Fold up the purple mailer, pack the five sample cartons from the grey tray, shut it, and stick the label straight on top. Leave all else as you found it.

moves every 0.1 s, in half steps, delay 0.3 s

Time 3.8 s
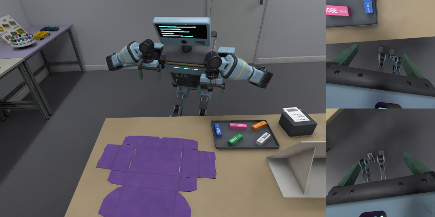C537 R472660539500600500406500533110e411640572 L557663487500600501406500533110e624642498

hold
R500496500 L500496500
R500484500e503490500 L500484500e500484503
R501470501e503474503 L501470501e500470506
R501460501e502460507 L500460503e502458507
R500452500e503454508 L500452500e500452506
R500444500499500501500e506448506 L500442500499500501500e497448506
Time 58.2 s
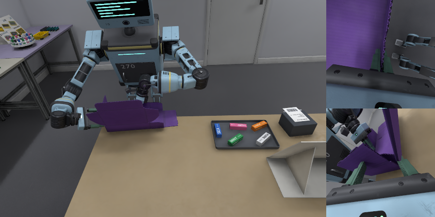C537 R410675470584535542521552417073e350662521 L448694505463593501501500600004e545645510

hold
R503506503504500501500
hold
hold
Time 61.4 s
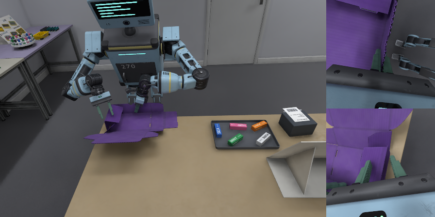C537 R413678474532578446409509459048e338673539 L448694505463593500500500600003e544645510

R496506496500500489500
R494508494496498472500
R491508495496494466503 L500502500
R494508494501492467505
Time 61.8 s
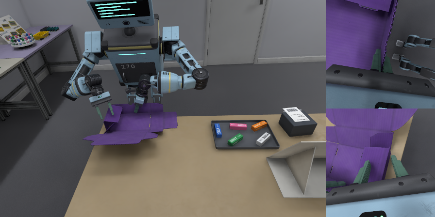C537 R413679474532578446410508458053e338673539 L447694504463593499500501600003e544645510

R494506494503490467500
R494504494506486467500
R491502495508486469500
R491498495511486469505
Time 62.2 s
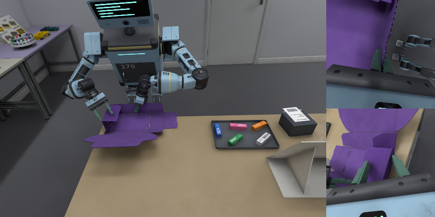C537 R413679474554566448417531453058e332676549 L447694504463593499500501600003e544645510

R491496497513482471500
R491496497512478476500
R491498497508474480500
R491500497504468484500
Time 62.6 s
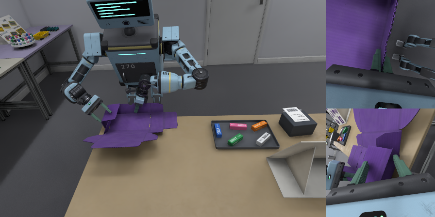C537 R412679474575554461434553447063e329676554 L447694504463593499500501600003e544645510

R493502499501466487500
R494502500500464489504
R493502502500464492500
R490502502500464494495
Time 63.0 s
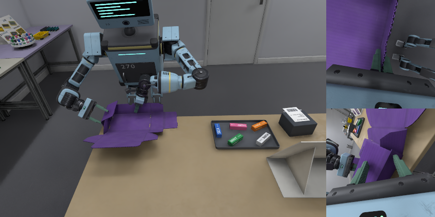C537 R410679474588544482455565438064e330676552 L447694504463593499500501600003e544645510

R490506502493466496500
R492508500486468495492
R492510500479472496500
R493512499472478495500
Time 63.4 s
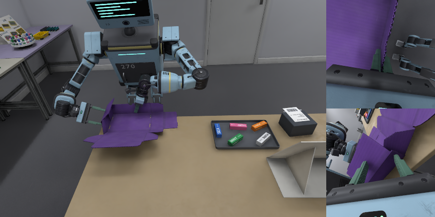C537 R408679474592538507478566429063e335675544 L447694504463593499500501600003e544645510

R493516496469486495500
R491518495466496495500
R491516492465504497500
R491520489466508498500
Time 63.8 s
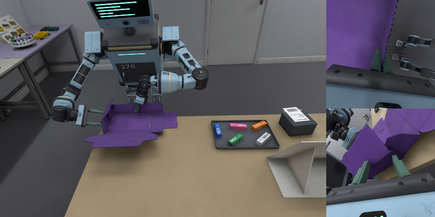C537 R406681474591536518496553415059e339674539 L448694504463593499499501600003e544645510

R491520478475510501503
R492518465486512503530
R493514458492512503500
R495510462494510503500
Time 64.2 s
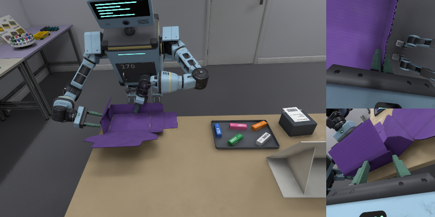C537 R404684472593536507496530405061e338676542 L447694504463593499499501600003e544645510

R498506476
R498500490
hold
hold
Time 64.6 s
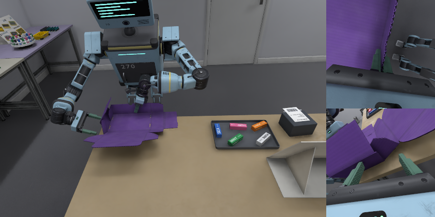C537 R403686464593538499489524404090e340676541 L448694504462593499499501600003e544645510

hold
R507502484511492500506
R513504469521482501510
R520504470516474501500
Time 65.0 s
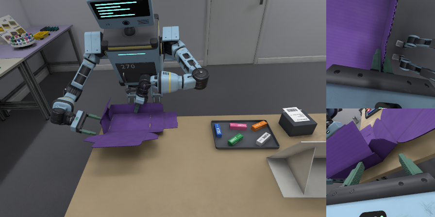C537 R402686464593538498488524404090e340676540 L448694504462593499499501600003e544645510

R522506480504468501506
R524506489500466500500
R524502498499468499500
R523496514490474496500
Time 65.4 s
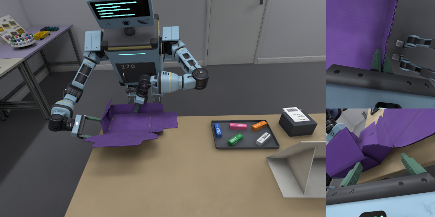C537 R405687459591537517503534406105e348670529 L447694504462593499499501600003e544645510

R518492531484482493500
R511490544479488491500
R506486549476494491497e455544551
R504486554477498492507e452542556
